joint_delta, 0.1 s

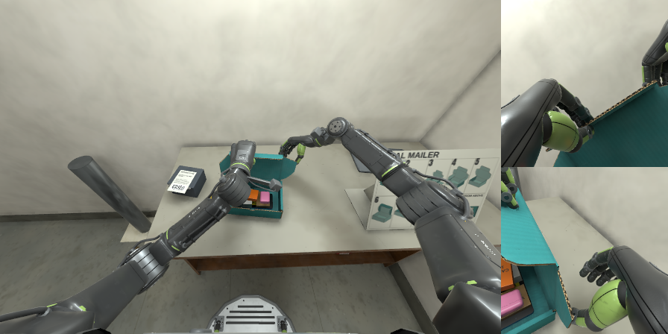R joints 65 34 -60 62 97 -62 -13, 604 -151 971, -23 35 -91, 81 58 2, 49, tips 15 15 125, 21 79 125, 4 79 125, -13 79 121, -28 81 110. L joints 31 11 -48 111 -26 -66 49, 556 -2 1042, 68 -9 -73, -72 9 -69, 0, tips 15 -39 123, 20 -53 126, 4 -53 124, -13 -52 122, -27 -50 110. Torso joints 479. Base. Head 0 46. Camera 103 -1 1449, 70 0 -72, 0 -100 0

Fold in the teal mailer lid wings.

R489514505529502507513501t500500500i500500499 L498498500490507496501501t504477489i499518493m500505498r501506497l500499500 B500500500 E501500
